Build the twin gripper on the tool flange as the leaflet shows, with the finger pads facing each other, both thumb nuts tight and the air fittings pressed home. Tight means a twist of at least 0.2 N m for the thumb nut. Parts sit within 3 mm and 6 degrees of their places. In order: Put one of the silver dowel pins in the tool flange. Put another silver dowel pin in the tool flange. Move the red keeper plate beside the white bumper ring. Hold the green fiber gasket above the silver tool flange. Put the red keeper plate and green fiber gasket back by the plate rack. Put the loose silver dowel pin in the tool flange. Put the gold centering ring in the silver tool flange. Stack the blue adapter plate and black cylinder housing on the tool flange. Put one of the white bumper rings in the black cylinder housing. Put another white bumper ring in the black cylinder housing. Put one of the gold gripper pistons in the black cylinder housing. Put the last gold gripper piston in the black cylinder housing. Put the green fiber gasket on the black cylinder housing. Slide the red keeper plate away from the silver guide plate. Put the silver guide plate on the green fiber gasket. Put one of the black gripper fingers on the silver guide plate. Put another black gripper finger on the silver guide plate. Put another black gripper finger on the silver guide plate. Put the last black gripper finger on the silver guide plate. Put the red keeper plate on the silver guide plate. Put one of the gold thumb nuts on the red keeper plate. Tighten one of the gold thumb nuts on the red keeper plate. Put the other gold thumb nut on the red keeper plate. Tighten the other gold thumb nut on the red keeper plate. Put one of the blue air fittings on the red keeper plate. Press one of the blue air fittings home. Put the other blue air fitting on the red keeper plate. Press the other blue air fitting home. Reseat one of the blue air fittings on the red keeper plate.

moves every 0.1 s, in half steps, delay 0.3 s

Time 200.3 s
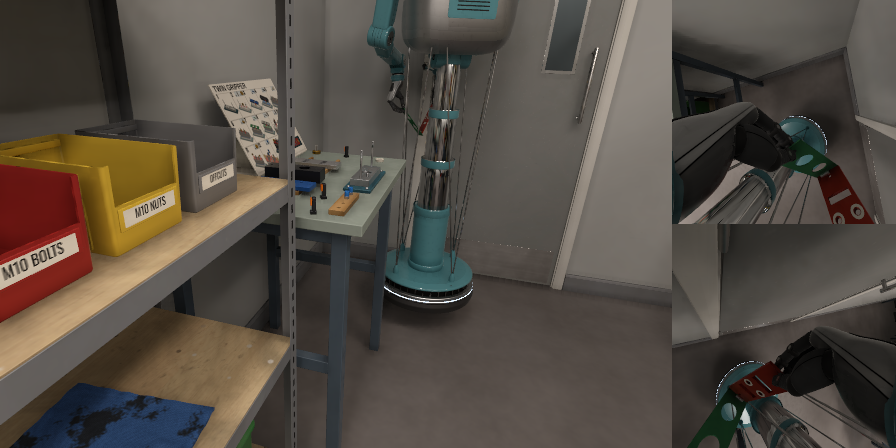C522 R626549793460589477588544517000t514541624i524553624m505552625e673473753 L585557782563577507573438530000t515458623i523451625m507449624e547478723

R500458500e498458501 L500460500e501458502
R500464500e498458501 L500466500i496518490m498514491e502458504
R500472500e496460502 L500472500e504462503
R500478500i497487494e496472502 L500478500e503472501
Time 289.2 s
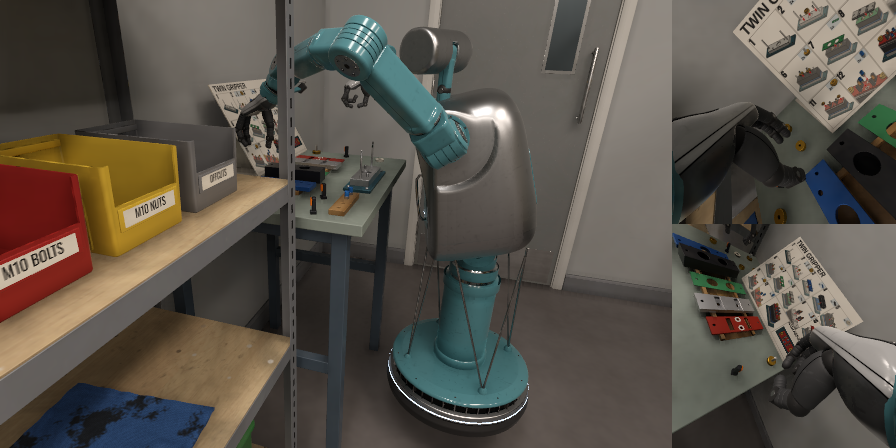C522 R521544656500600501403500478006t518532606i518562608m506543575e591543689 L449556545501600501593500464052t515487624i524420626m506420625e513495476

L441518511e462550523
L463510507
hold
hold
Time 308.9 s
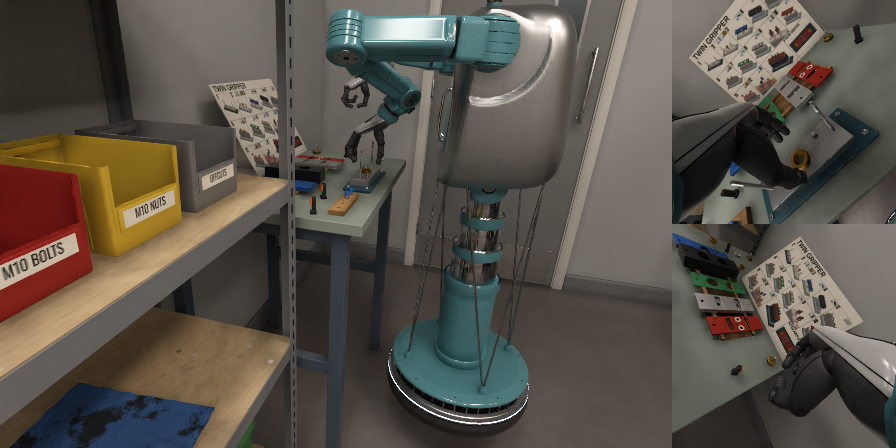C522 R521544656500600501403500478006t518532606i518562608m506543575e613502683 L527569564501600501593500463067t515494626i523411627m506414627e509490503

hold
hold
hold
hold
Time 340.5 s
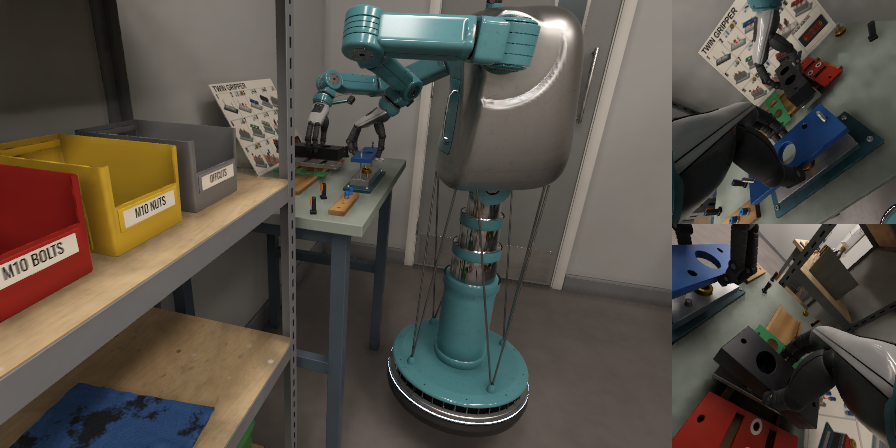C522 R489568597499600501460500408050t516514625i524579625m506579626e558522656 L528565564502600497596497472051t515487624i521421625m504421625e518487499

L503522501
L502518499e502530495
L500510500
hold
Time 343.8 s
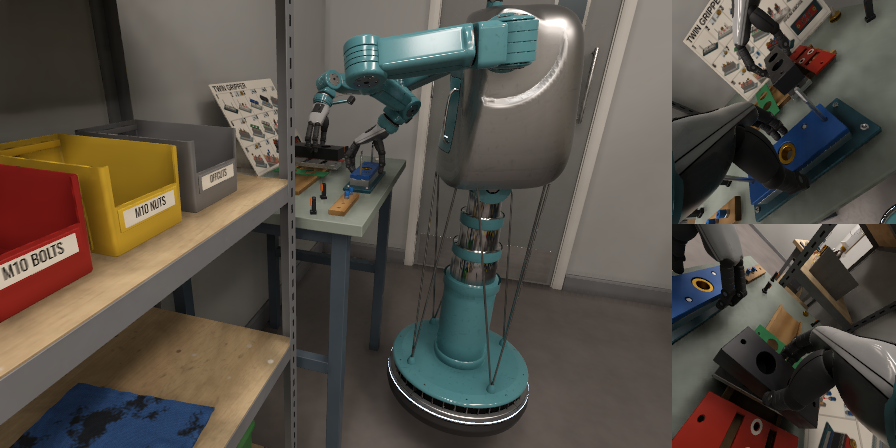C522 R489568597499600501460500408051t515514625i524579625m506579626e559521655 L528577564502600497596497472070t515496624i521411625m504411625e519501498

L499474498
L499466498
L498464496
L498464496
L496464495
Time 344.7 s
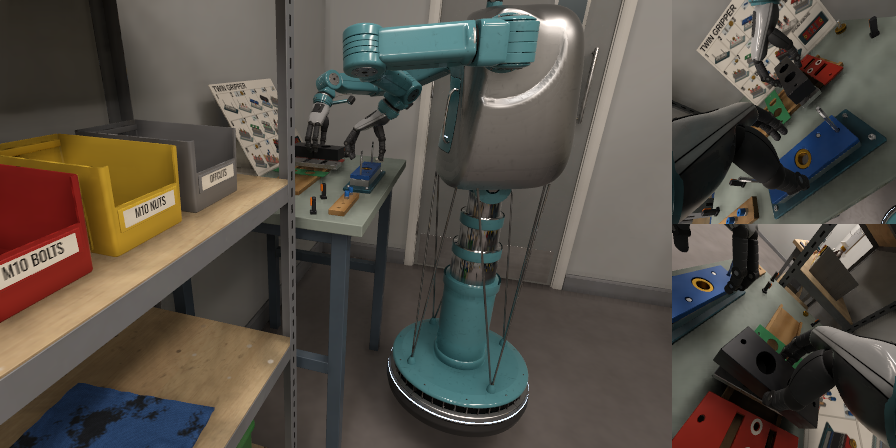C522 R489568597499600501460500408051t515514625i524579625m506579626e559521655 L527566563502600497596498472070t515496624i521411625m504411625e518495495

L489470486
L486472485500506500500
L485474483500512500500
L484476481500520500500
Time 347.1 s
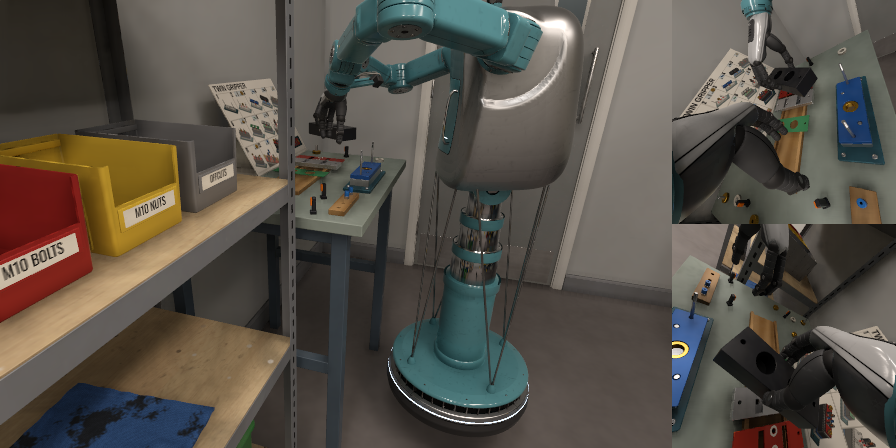C522 R501549588499600501422500437050t515514625i524579625m506579626e561517661 L501548535500600499536499407070t515496624i521411625m504411625e531477447

R525486477500524500500 L488500484500516500500
R525486477500524500500 L494500492500510500500
R525490477500524500500
R526492476500524500500
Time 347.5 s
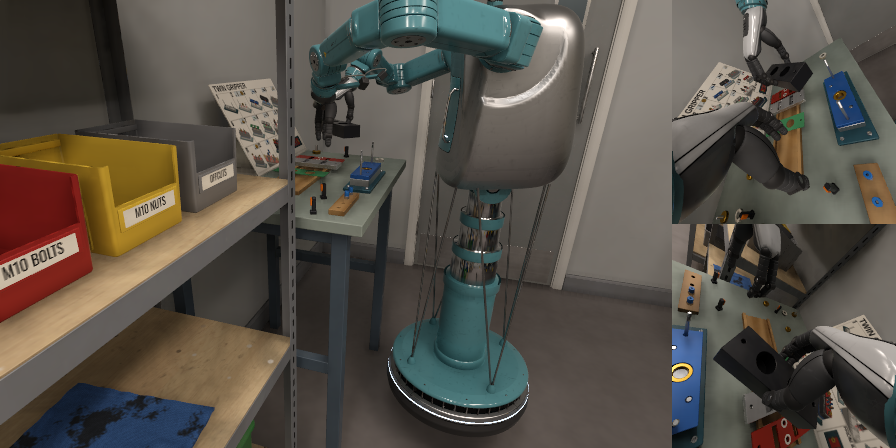C522 R506546583500600501412500453050t515514625i524579625m506579626e559517658 L497549529500600500518500402070t515496624i521411625m504411625e532482445

R526492476500524500500
R526492476500524500500
R526494476500526500500
R525496477499526498500e475504461
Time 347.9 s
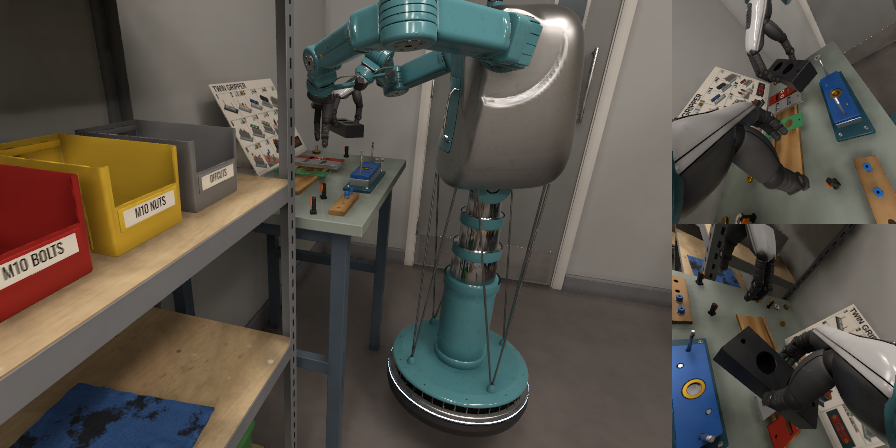C522 R512545577499600500404499473050t515514625i524579625m506579626e554520651 L496549528500600500514500401070t515496624i521411625m504411625e532483445

R525496477499524498500e473494462
R525498477502524499500e471486463
R526500476502524499500e470482461
R525500474500524500500e472482460
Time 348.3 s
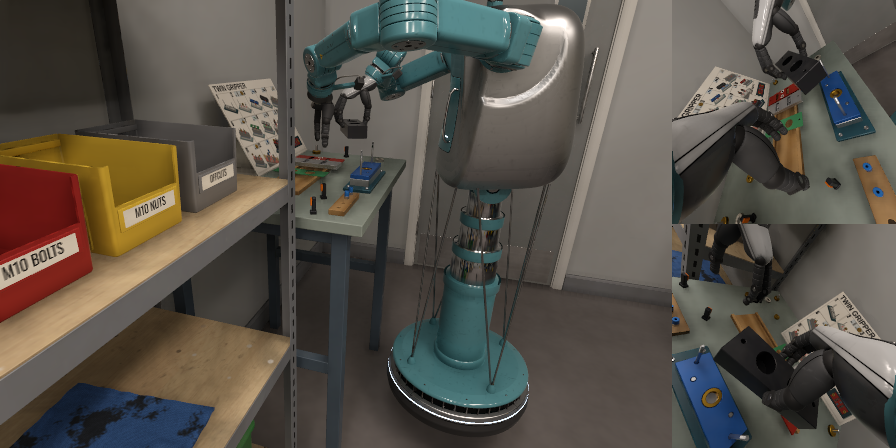C522 R517545573500600500401500489050t515514625i524579625m506579626e551521644 L496549528500600500514500401070t515496624i521411625m504411625e532483445

R524502475500524500500e467458463
R525504477500524500500e461434465
R522504481500524500500e465430464
R519502484499520498500e475446466
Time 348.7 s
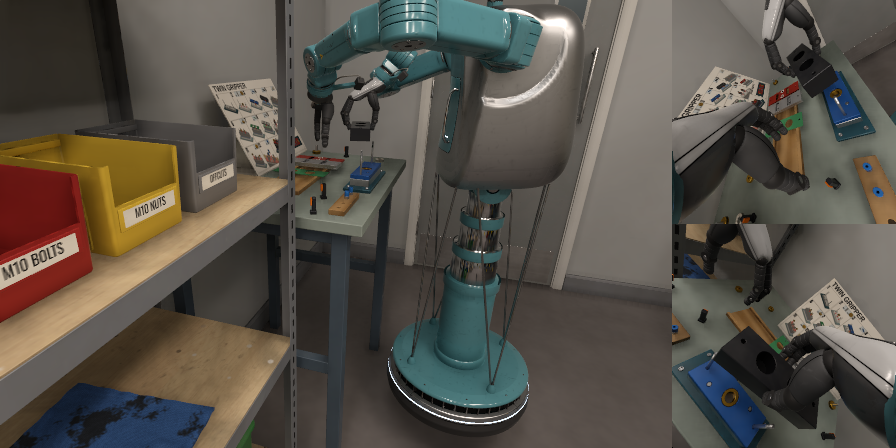C522 R523546568500600500400500508050t515514625i524579625m506579626e545519636 L496549528500600500514500401070t515496624i521411625m504411625e532483445

R514500487499516498500e483464473
hold
R502496499
R501496502500500500500
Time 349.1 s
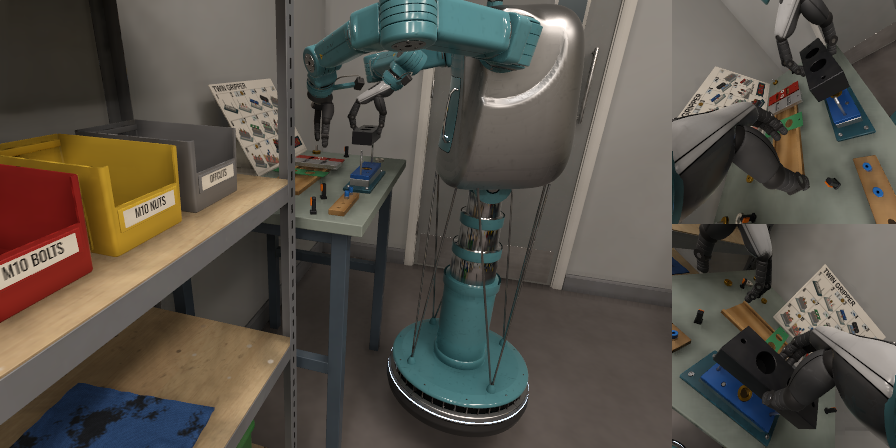C522 R527547564500600500403500525050t515514625i524579625m506579626e538506628 L496549528500600500514500401070t515496624i521411625m504411625e532483445

hold
hold
R499496498e496486497
R500498500502500499500e496480495
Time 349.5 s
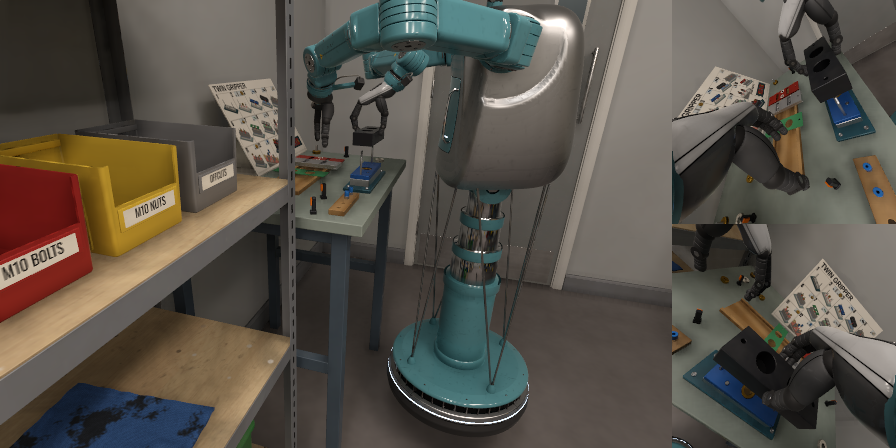C522 R528548563500600500404500528050t516514625i524579625m506579626e537504627 L496549528500600500514500401070t515496624i521411625m504411625e532483445

R498500501504500500500e495480494
R498500501506500499500e497480493
R498502501e497480493
R498500501504500498500t500521497m501490498e496480495
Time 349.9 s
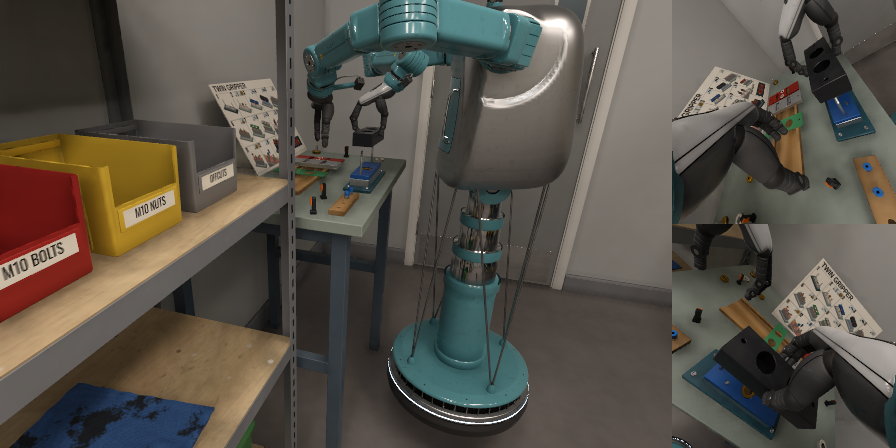C522 R528549563500600502404500528050t516514625i524579625m506579626e536501626 L496549528500600500514500401070t515496624i521411625m504411625e532483445

R498500501e496482495
R499498498e498482496
R502498499
hold
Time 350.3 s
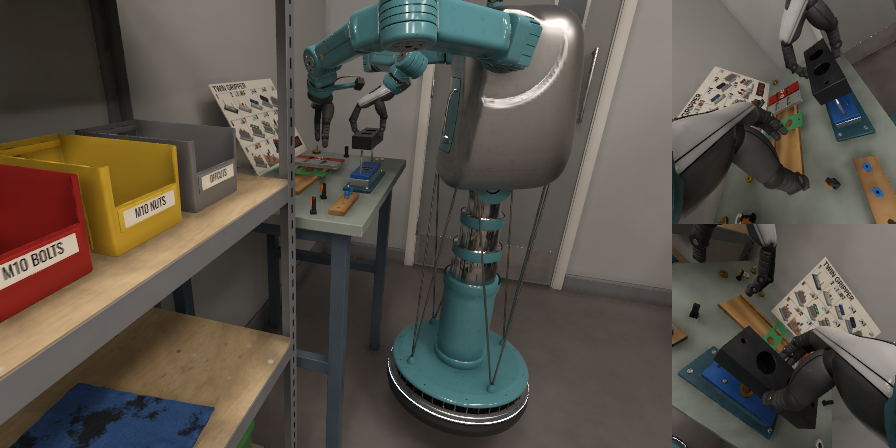C522 R528550563501600505404500528050t515514625i524579625m507579626e535499625 L496549528500600500514500401070t515496624i521411625m504411625e532483445

hold
hold
R500494500e497488499
R500492500e496478497
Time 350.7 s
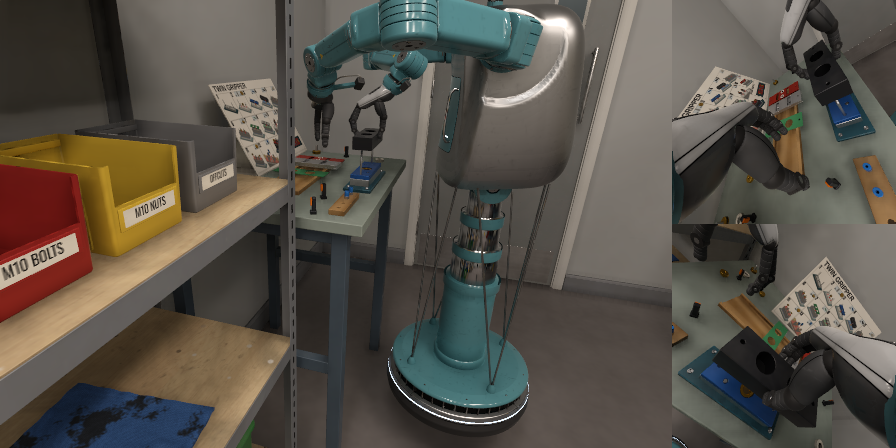C522 R528550563501600505404500528050t515514625i524579625m507579626e535497625 L496549528500600500514500401070t515496624i521411625m504411625e532483445

R499492498501502502500e497478493
R499492498503504501500e498480487
hold
R500496500500502500500
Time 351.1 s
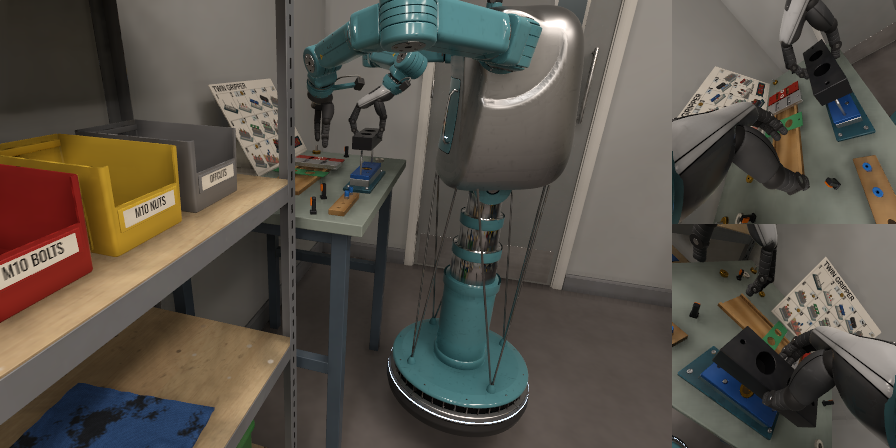C522 R527550563501600505404500528050t515514625i524579625m507579626e535495624 L496549528500600500514500401070t515496624i521411625m504411625e532483445

hold
Rt502521496m499489497
hold
R502496499e498488496
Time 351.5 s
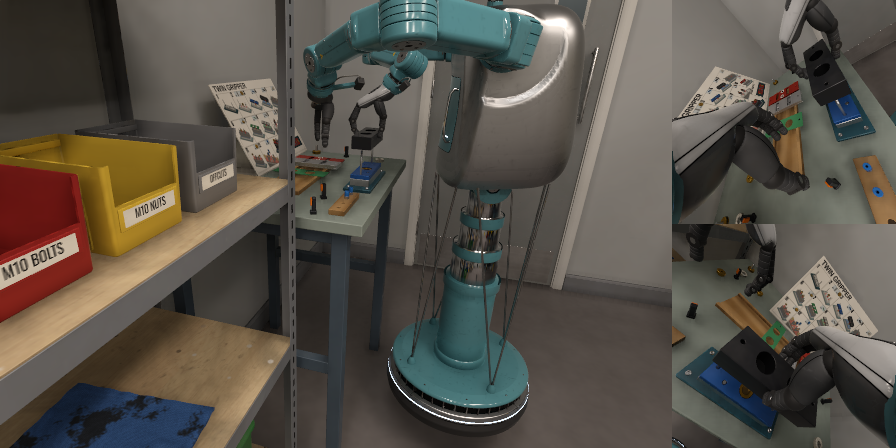C522 R527550563501600505405499530050t515514625i524579625m507579626e535493623 L496549528500600500514500401070t515496624i521411625m504411625e532483445

R500500500e498482496
R500502500e500482496
R500502500e500482496
R502502499e499484494
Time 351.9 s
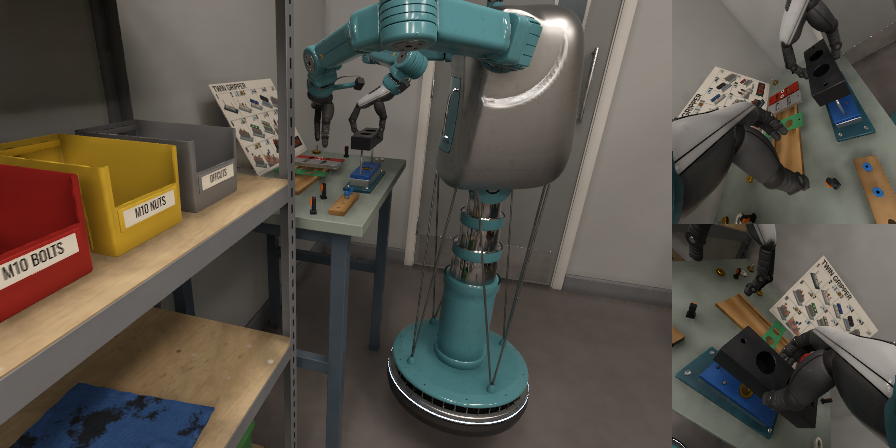C522 R527550563501600505405499530050t515514625i524579625m507579626e534492623 L496549528500600500514500401070t515496624i521411625m504411625e532483445

R500504500e499486494
R500506500e499486494
R500508500e499488494
R500504500
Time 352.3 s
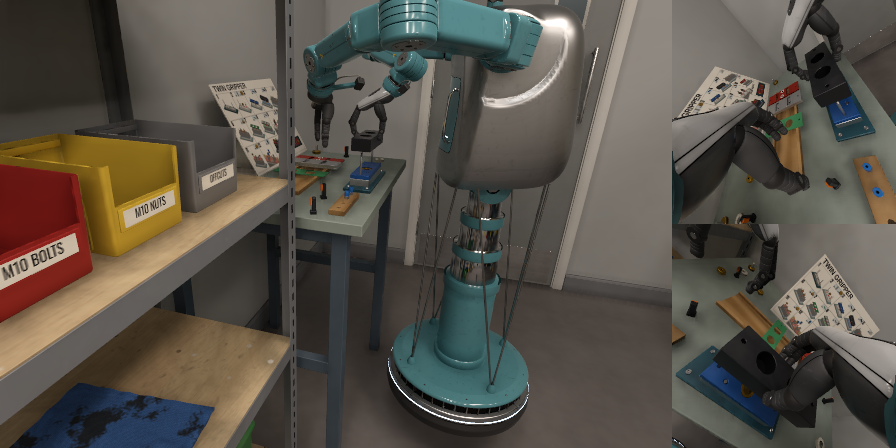C522 R527552563501600506405499530050t515514625i524579625m507579626e534488622 L496549528500600500514500401070t515496624i521411625m504411625e532483445

hold
hold
R502502499504500500500
R502508499506500499500
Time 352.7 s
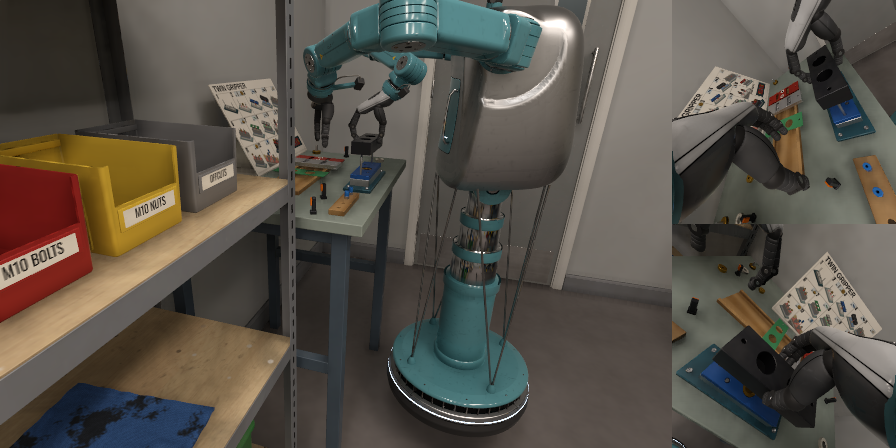C522 R527554563501600505405499530050t515514625i524579625m507579626e534487621 L496549528500600500514500401070t515496624i521411625m504411625e532483444

R502516499
R502520499
R502522499
R501524502
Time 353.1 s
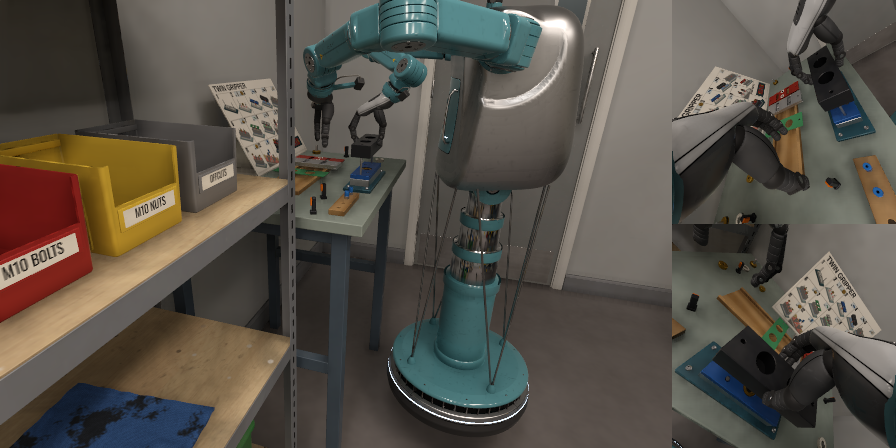C522 R527556563501600508405499530050t515514625i524579625m507579626e534488619 L496549528500600500514500401070t515496624i521411625m504411625e532483444

R501524502e500512496
R500522500
R502520499t503521496i498489498
R502516499
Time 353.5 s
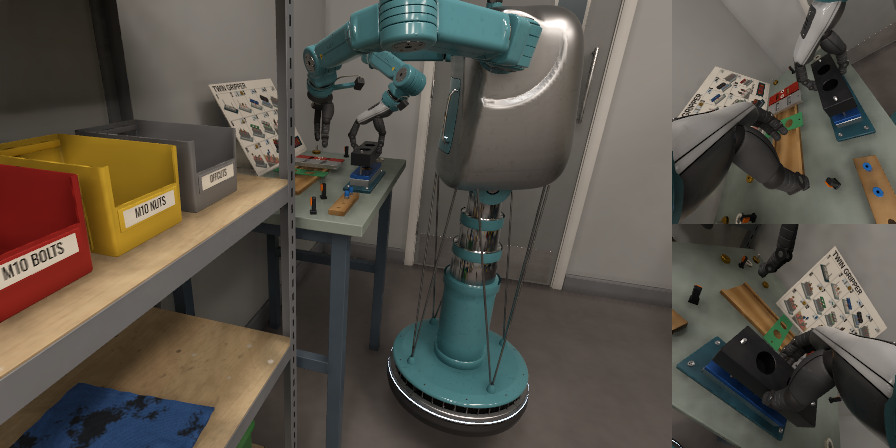C522 R527562563501600508405499530050t515514625i524579625m507579626e534492618 L496549528500600500514500401070t515496624i521411625m504411625e532483444

R500512500
R501506502
hold
hold
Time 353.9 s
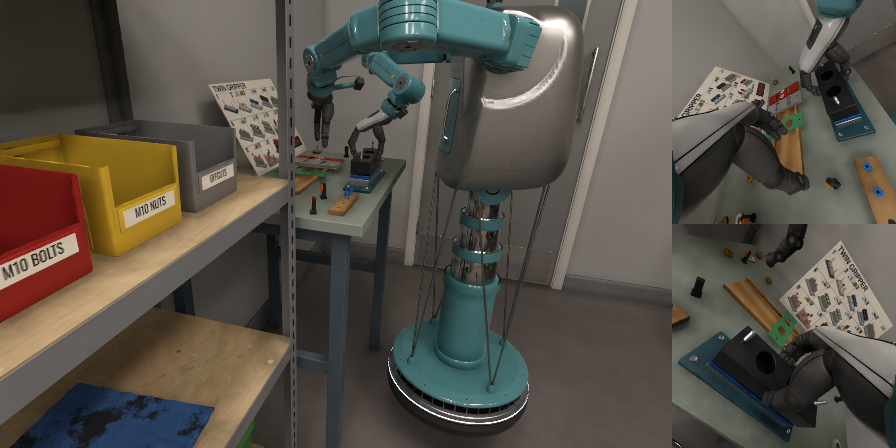C522 R527567563501600508405499530050t515514624i524579625m507579626e534494618 L496549528500600500514500401070t515496624i521411625m504411625e532483444

R502496499
hold
hold
R500498500
R501500502
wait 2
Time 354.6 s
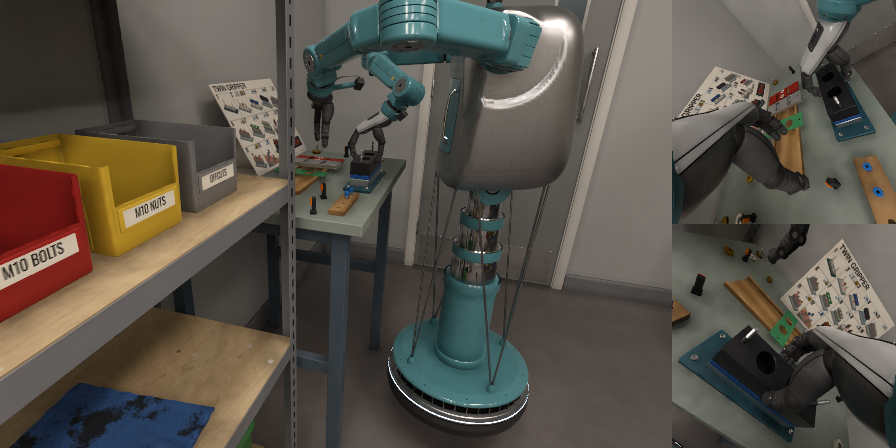C522 R527568563501600508405499530050t516514624i524579625m507579626e534495618 L496549528500600500514500401070t515496624i521411625m504411625e532483444

R501502502t501511499i499495500m500495499
Rt499500500i500499500m500499500
Rt500499500i500501500m500501500
Rt500498500i500502500m500502500
Rt500498500i500502500m500502500
R502500499t500498500i500503500m500503500
Rt500493500i500508500m500507500
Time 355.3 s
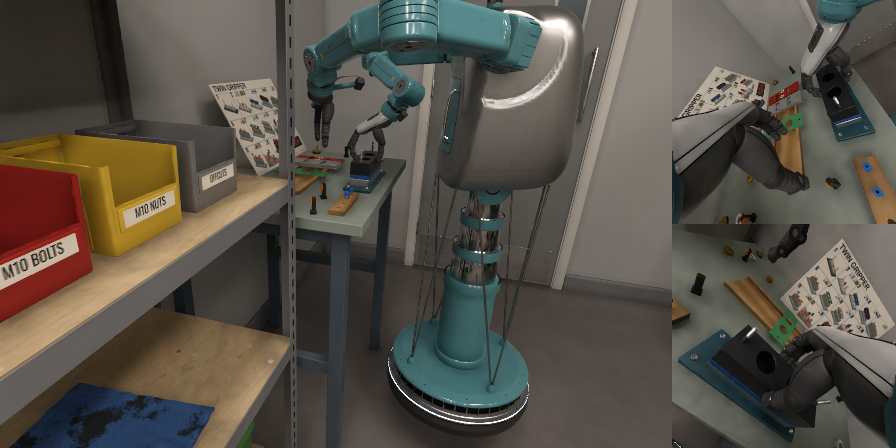C522 R528568563501600508405499530055t516511624i524581625m507581626e534496618 L496549528500600500514500401070t515496624i521411625m504411625e532483444

Ri500507500m499507500
hold
hold
hold
hold
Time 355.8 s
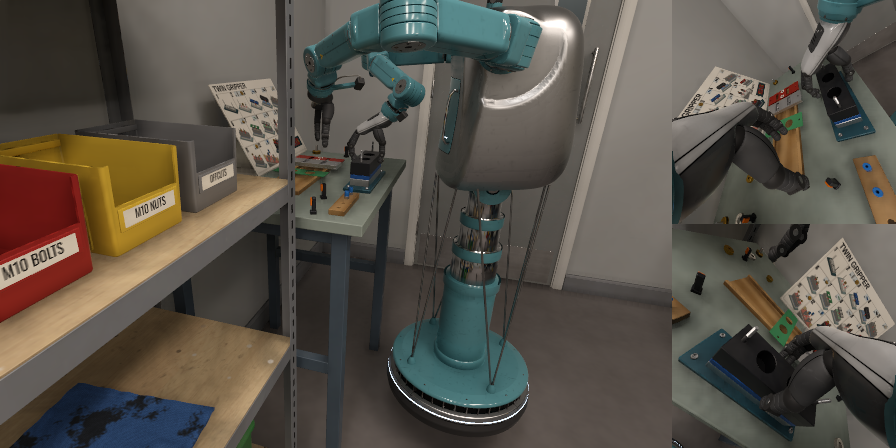C522 R528568563501600508405499530066t516506625i524587625m507587626e534496618 L496549528500600500514500401070t515496624i521411625m504411625e532483444

R498486501
R498470501e500476504
R496454506
R494444510500496500500
R491444518500486500500
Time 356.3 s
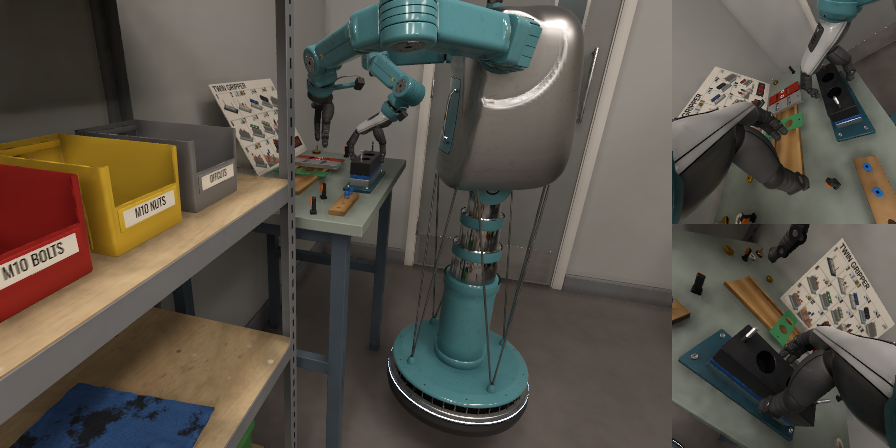C522 R528567563501600508405499530070t516504625i524589625m506589626e534495618 L496549528500600500514500401070t515496624i521411625m504411625e532483444

R487446528499478498500
R486454540497474499500e525452575
R486464549497472499500t500503500i500497500m500497500
R489476556497472499500t500508500i500494500m500495500
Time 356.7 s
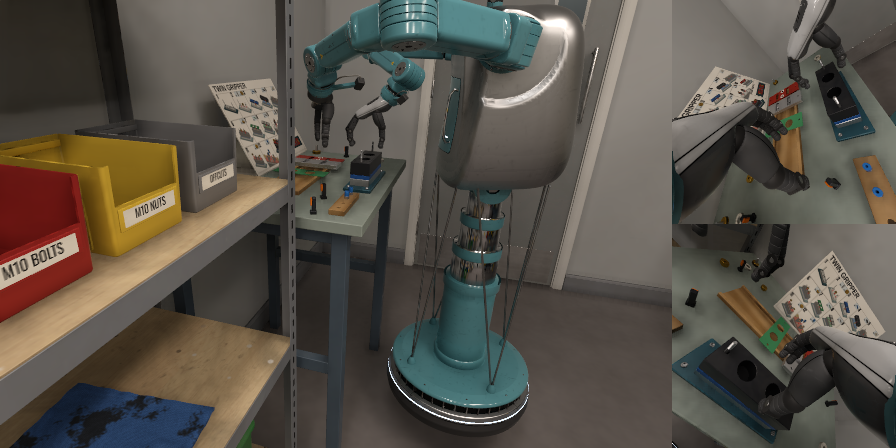C522 R526555566501600508403499523070t516504625i524589625m506589626e535485627 L496549528500600500514500401070t515496624i521411625m504411625e532483445

R494486561497472499500t500510500
R497494563497472499500t499504500i500495500m500495500
R503500565499472498500t499504500i500495500m500495500
R507508565499472498500t500502500i500498500m500498499e575500586
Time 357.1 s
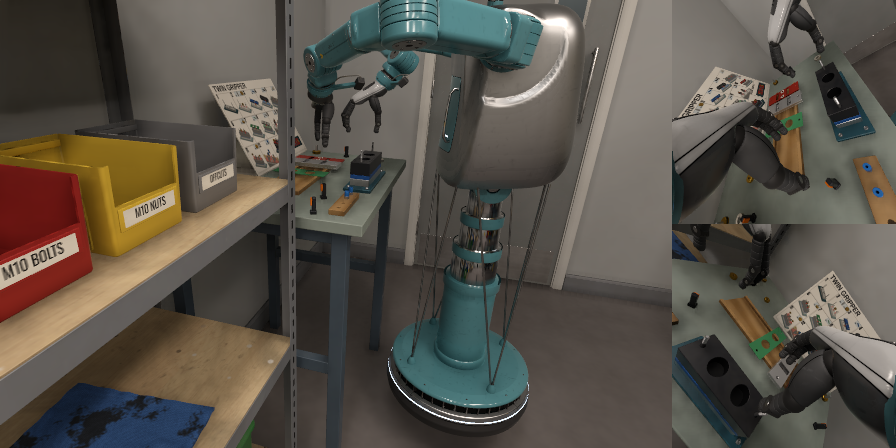C522 R523548576500600506400500505065t516506625i524586625m506587626e542479641 L496549528500600500514500401070t515496624i521411625m504411625e532483445

R508512563497474499500t501513499i499493500m500494499
R512514561497474499500t500499500i500499500m500499500 L500500500
R513514560498472501500t500509499i500494500m500494500e590512563
R517518558497472499500t499495500i500502500m500501500
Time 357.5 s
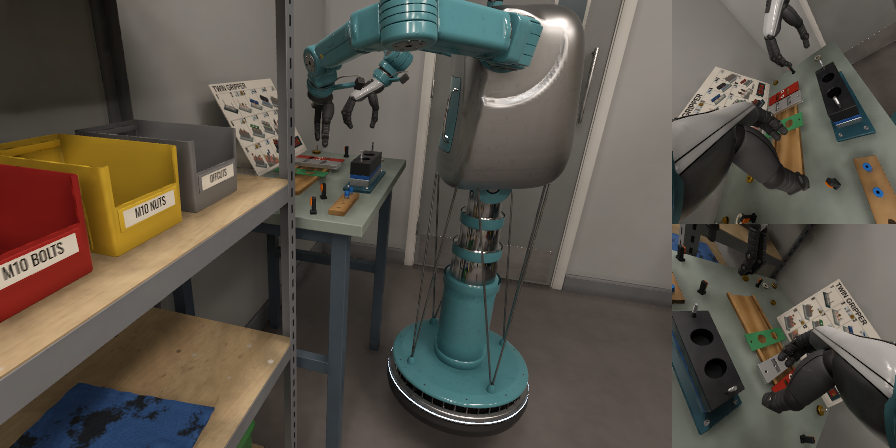C522 R524548590500600505401500484053t515513625i524580625m506581626e556478662 L496549528500600500514500401070t515496624i521411625m504411625e532483444

R518522556497472499500t500497500
R520526555499472498500i500503500
R522526554499472498500e587530529
R523526553497474499500
